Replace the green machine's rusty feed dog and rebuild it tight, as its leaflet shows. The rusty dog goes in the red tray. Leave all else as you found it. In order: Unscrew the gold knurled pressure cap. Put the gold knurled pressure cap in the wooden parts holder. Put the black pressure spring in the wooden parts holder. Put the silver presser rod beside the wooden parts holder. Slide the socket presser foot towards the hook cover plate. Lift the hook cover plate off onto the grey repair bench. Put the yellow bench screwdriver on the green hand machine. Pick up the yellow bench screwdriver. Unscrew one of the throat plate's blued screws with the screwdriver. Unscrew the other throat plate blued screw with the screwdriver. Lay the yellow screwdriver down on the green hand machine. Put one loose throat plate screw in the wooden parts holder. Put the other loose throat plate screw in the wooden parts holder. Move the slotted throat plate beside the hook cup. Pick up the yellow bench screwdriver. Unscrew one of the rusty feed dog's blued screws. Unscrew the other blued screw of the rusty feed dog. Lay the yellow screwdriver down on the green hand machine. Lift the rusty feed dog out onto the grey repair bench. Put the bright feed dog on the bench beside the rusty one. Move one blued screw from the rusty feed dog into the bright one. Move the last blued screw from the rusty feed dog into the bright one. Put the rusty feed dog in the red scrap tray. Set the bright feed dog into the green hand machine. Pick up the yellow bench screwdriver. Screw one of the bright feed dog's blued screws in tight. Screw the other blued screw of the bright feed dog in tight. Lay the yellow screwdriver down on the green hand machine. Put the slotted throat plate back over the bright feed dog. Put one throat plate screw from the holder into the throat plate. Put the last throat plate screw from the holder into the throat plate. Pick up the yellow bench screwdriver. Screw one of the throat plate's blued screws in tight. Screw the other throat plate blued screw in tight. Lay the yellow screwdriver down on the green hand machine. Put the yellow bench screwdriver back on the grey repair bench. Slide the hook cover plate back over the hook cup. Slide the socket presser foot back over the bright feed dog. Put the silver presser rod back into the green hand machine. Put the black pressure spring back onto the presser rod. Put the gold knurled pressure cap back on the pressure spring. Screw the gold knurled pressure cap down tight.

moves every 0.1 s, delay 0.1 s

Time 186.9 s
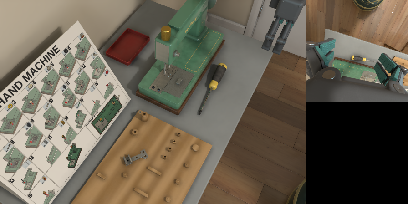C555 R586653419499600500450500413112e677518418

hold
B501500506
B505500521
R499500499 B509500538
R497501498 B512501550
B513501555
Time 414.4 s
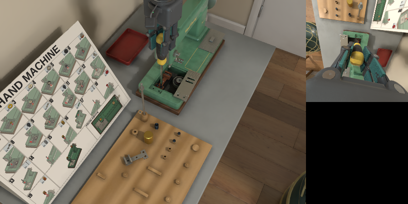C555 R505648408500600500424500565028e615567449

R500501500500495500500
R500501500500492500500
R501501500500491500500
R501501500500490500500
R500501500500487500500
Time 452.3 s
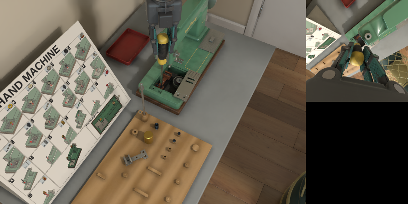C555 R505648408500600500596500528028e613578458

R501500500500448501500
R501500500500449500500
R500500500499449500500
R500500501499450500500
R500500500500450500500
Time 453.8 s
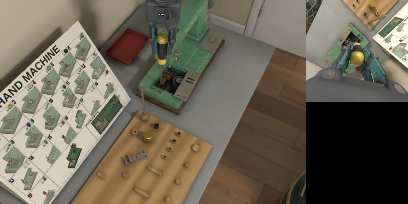C555 R505648408499600501400500491028e610596466

R500496500500484499500
R500494499500511499500
R501494499500534499500e503487496
R501497499500546500500
R501498499500549500500
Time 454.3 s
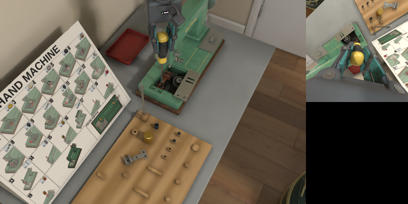C555 R505647408500600500400500500028e610593465

R500499499500550500500
R500499499500550500500
R501499499500551500500
R501500499500550499500
R500499500500550499500
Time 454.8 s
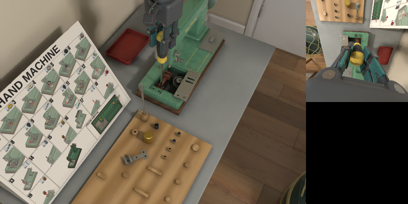C555 R505646408500600500444500583028e611587463

R500499499500550500500
R500499499500550500500
R501499500500550500500
R500500500500551500500
R500500499500550500500
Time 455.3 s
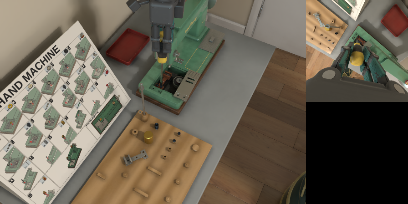C555 R505647408500600500537500593028e613581461

R500499499500550499500
R500499499500545499500
R500499499500536500500
R501499500500525500500
R501499500500515500500
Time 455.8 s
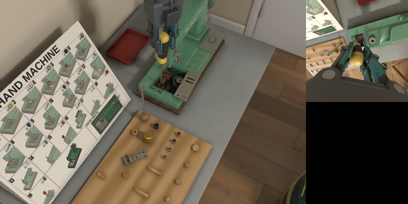C555 R505647408500600499593500537028e614576458

R500499500500508500500
hold
hold
R500501500500502500500
R500503500500505500500
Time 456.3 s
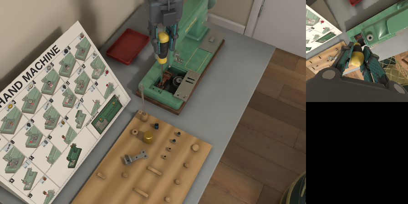C555 R505646408500600499597500526028e614575457

R500503499
R500502499500499500500
R500502500500490500500
R500501500500480500500
R501501500500467500500
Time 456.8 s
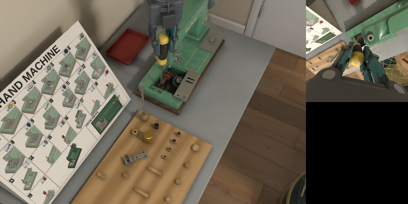C555 R505648408500600499594500533028e613577458

R501501500500455501500
R501501501500450501500
R500500501500449500500
R500500500500449500500
R500500500500449500500
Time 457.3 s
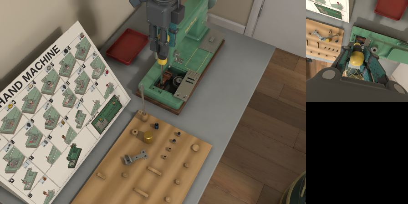C555 R505648408500600500534500594028e612583461

R500500501499449500500e497520509
R500500501499449500500
R500500501499449500500
R500500500500449500500
R500500499500448501500
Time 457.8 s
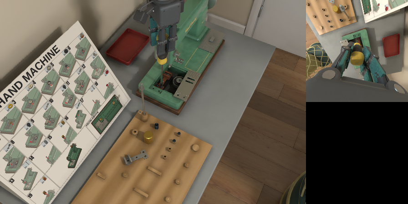C555 R505648409500600500441500581028e611591465

R500500500500448500500
R500500500500449500500
R500500500500450500500
R500500499500449500500
R500500499500448500500
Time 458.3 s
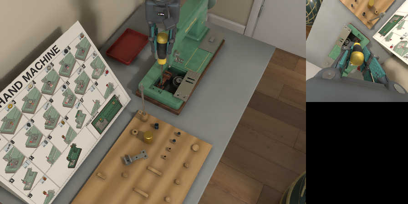C555 R505648409500600500400500505028e610595466

R500500499500449500500
R500498500500461500500
R500496500500485500500
R500494500500501499500
R500495500
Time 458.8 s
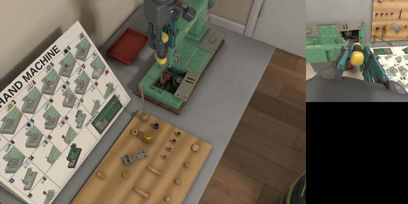C555 R504647409500600500422500437028e609597466

R499498500
hold
R500499500
hold
hold
R499500501500519500500
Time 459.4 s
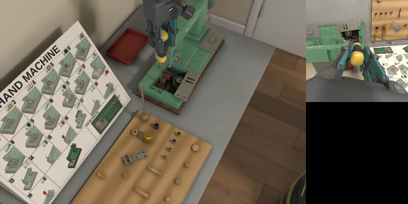C555 R504646409500600500421501438028e609597466

R498500502500538500500
R498500502500544500500
R498500502500544500500e500497499
R498500502500543500500
R498501501500542500500
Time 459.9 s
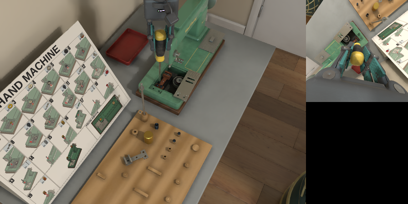C555 R503647410500600500401500513028e609595465

R498500501500538500500
R498500501500532500500
R499500500500522500500
R500500500500513500500
R500499500500506500500
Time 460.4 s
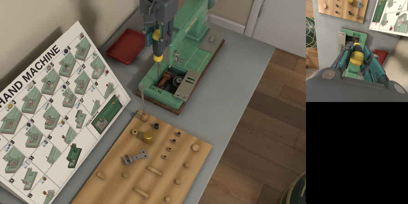C555 R502647410500600500421500561028e610593464

hold
hold
R499501499500498500500
R499502499500496500500
R500502499
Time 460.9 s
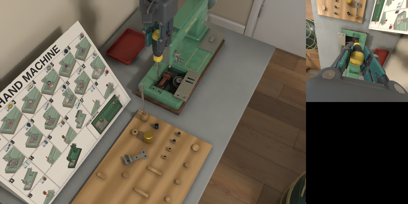C555 R502648410500600500420500560028e609593464

R500502500500499500500
R500502500500497500500
R500502499500494500500
R500501499500493500500
R500500500500492500500
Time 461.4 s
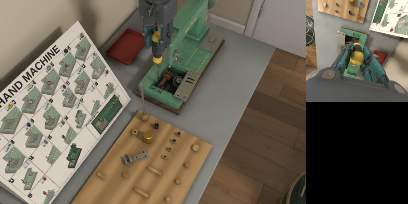C555 R502649410500600500416500554028e609594464

R500501500500490500500
R500501500500486500500
R500501500500472500500
R500500500500458500500
R499500500500452500500
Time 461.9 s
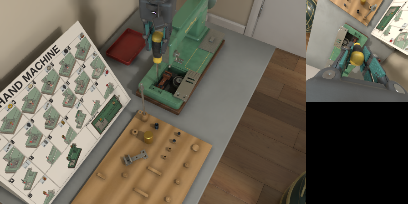C555 R502649410500600500401500511028e609596464

R499500499500452500500
R500498499500471500500
R501495499500495500500
R501494499500521500500e503484496
R501496500500540500500e503479494
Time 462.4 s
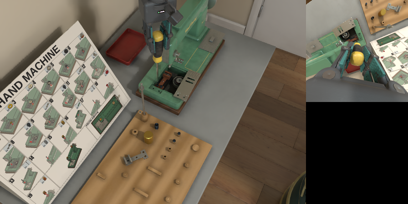C555 R501648410500600500402500481028e609595463

R501497499500548500500
R501499500500550500500
R501499500500551500500
R501499499500550499500
R501499499500550499500
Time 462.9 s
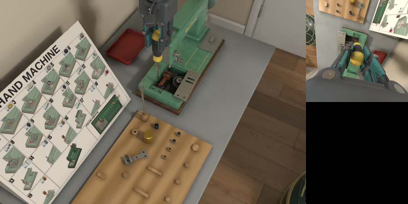C555 R502647410501600500427500569028e610588461

R500499499500550500500
R500499499500550500500
R501499499500550500500
R501499498500551500500
R500500498500551500500
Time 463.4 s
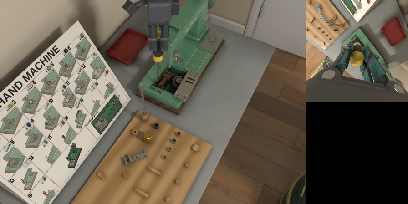C555 R502647410500600499516500599028e611582459

R500499499500551499500
R500499499500551499500
R500499499500550500500
R500499499500542500500
R500499499500532500500
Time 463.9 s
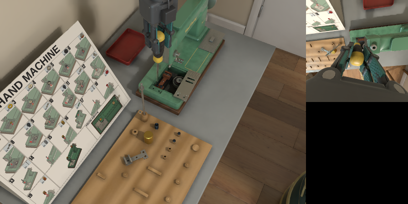C555 R502647409500600499589501546028e612576455

R500500500500520500500
R500499500500511500500
R500499500
hold
hold
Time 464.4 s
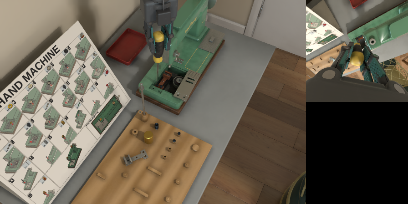C555 R502647409500600499596501527028e613575454

R500501500500502500500
R500502501500503500500
R500503501
R500503500500499500500
R500502500500490500500
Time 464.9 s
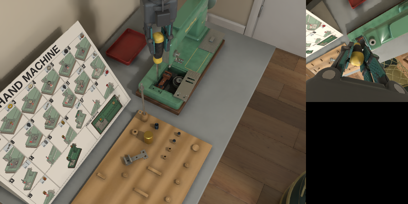C555 R502648409500600499597501525028e612575454

R501502500500479500500
R501502500500466500500
R501502500500454500500
R500502501500449500500
R500502501500447500500
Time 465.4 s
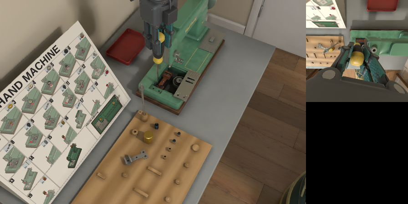C555 R502648410500600500558500581028e612580457

R500502500500447500500
R501502500500448500500e497518510
R500502501500448500500
R500502501499449500500
R500502501499449500500
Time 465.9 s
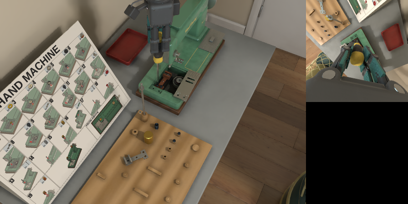C555 R502648410500600500463500593028e610588462

R500502500500449500500
R499502500500450500500
R499502500500450500500
R499502500499449500500
R499502500499450500500
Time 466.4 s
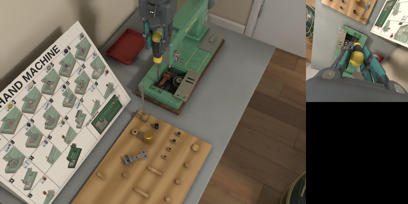C555 R502648410500600501403500523028e609593463

R500502500500450500500
R500501499500457501500
R500498499500480500500
R500496500499506500500
R500495499500529500500
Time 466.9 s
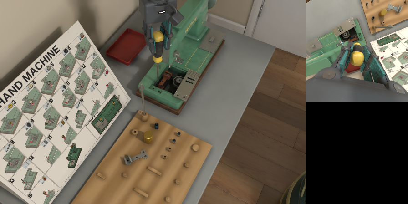C555 R501648410500600500404500473028e609595464

R501496499500544500500
R501498499500549500500
R501500500500549499500
R501499500500550499500
R501499499500550500500
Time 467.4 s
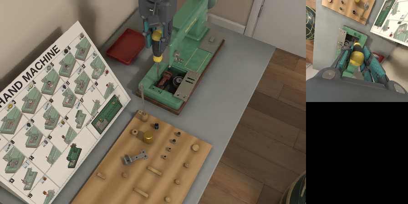C555 R502647410501600500420501560028e609590462

R500499499500550500500
R500499499500551500500
R500499499500550500500
R501500498500550500500
R501500499500550499500
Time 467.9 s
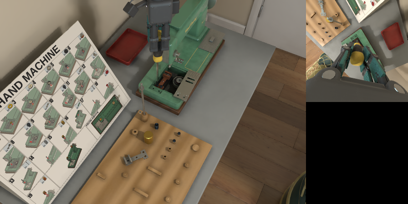C555 R502647410500600500504500600028e611585460

R500499499500551500500
R500499499500550500500
R500499499500550500500
R500499500500546500500
R500500500500538499500
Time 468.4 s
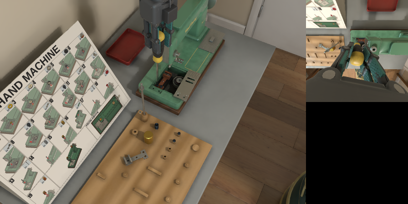C555 R502647409500600500584500554028e612578457

R500499499500527499500
R500499499500517500500
R500499499500509500500
hold
hold
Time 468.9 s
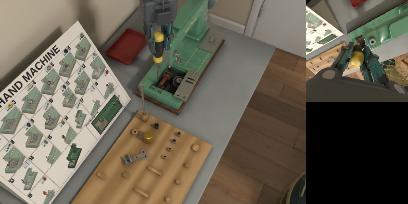C555 R502647409500600499596500527028e612576455

R500501501500516500500
R500501501500531500500
R500501500500529500500
R500500500501521500500
R500500500500513500500
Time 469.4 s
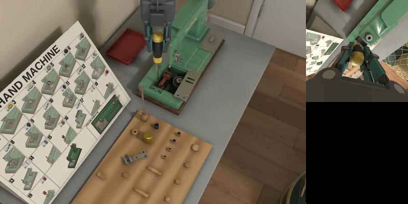C555 R502648410500600500599500487028e612574453

R500500500500508500500
R500501500
R500502500500499500500
R500502500500490500500
R501502500500480500500
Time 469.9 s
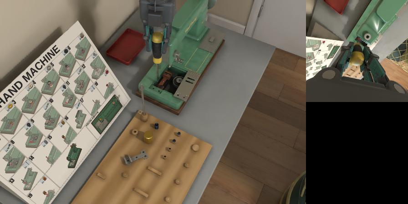C555 R502648410500600500599500486028e612574453

R501502500500465500500
R501502500500453500500
R500502500500448500500
R500501500500448500500
R500500500500448500500
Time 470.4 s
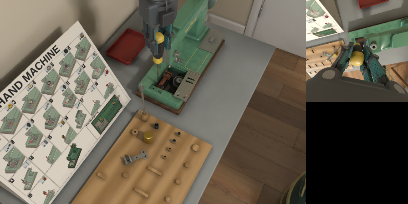C555 R502649410500600500576500565028e611580457

R501500500499448500500e498518511
R501500501499449500500
R500500501499449500500
R500500500500449500500
R500500500500450500500
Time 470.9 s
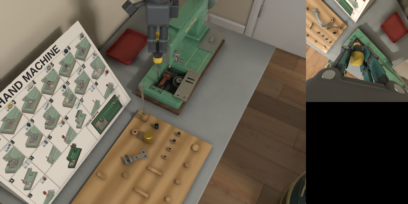C555 R502649410500600500487500599028e610588461

R500500500500450500500
R500500500499450500500
R500500500500451500500
R500500500500450500500
R500500500500450500500
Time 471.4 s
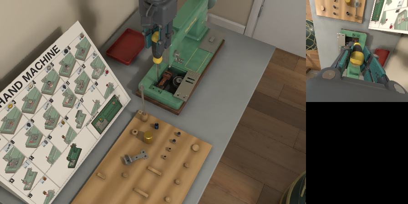C555 R502649410500600501411500546028e609593463

R500500500500450500500
R500500500500450500500
R500500499500453500500
R500497499500473500500
R500495499500498500500
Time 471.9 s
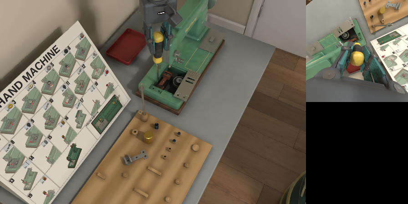C555 R501649410500600501406500467028e609596464

R501494500500523499500
R501496500500541499500
R500498499500549500500
R500499499500551500500
R501499499500550500500
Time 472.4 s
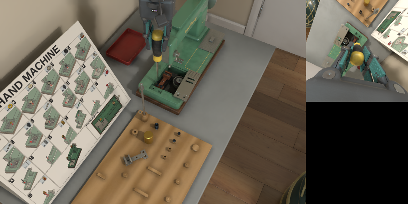C555 R502647410501600500408500538028e609592462

R501499500500550500500
R501499500500551500500e501495499
R500499499500550500500
R500500499500550500500
R501499499500550500500
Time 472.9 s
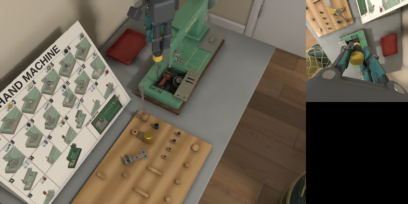C555 R502647410500600500480500598028e610588461

R501499499500550500500
R500499499500551500500
R500500499500550499500
R500499499500550499500
R500499499500548500500
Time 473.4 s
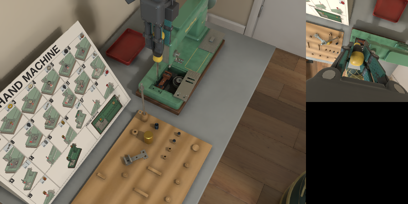C555 R502647409501600500569500572028e611582458

R500499500500541500500
R501499500500532500500
R500500499500520500500
R500500499500510500500
R500499500500504500500
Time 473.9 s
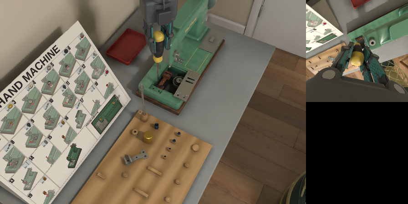C555 R502647409500600500596500528028e612579457

hold
hold
R500499499500500500500
R500500499500501500500
R500501500500502500500
R500502500500502500500
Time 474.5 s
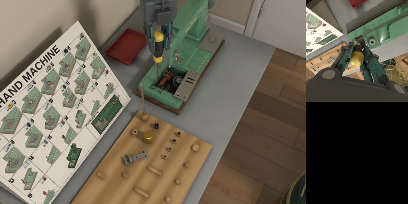C555 R502647409500600500597500526028e612579457

R500502500
R500502500500497500500
R501502500500489500500
R501502500500478500500
R501501500500463500500
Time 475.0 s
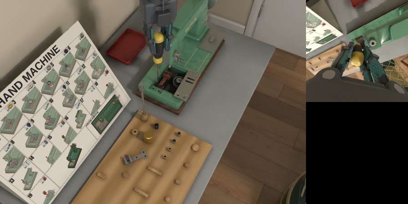C555 R502649410500600500593500537028e611580458

R500501500500452500500
R500501500500450500500e497518509
R500501501499450500500
R500501501499450500500
R500500500499450501500
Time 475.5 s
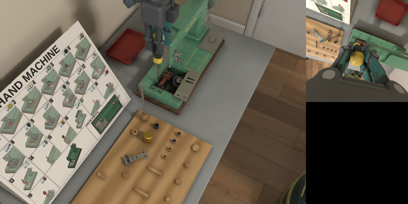C555 R502649410501600500528500596028e610588461

R500500500500451501500
R500500500499450500500
R500500500499450500500
R500500500499450500500
R500500500499451500500
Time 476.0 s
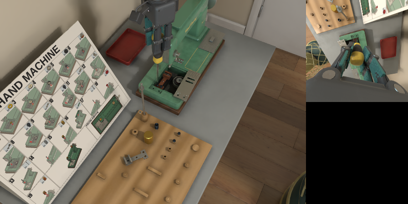C555 R502649410500600501438500578028e609593463

R500500500499451500500
R500500499499450500500
R500500499500450500500
R500500499500450500500
R500499499499458500500
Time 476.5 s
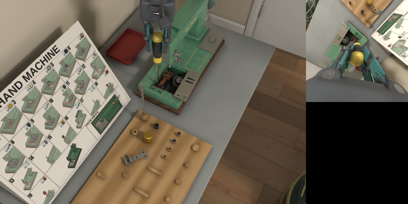C555 R502649410500600501400500494028e608597464

R500496500
R501494499499506499500
R501495499500529499500e502488496
R500497499501544500500
R500497500500550500500
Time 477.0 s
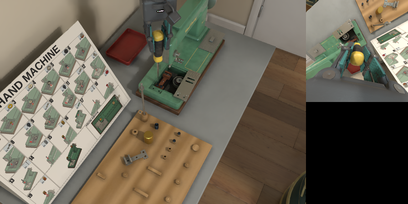C555 R502647410501600500400501496028e609594463

R501499500500551500500
R501500500500550500500
R501499499500550500500
R501499499500550499500
R500500500500551499500
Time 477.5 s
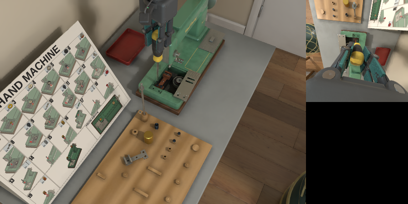C555 R502647410500600500440500580028e610589462

R500499499500550500500
R501499499500550500500
R501499499500550500500
R500499499500550500500
R500499499500551500500
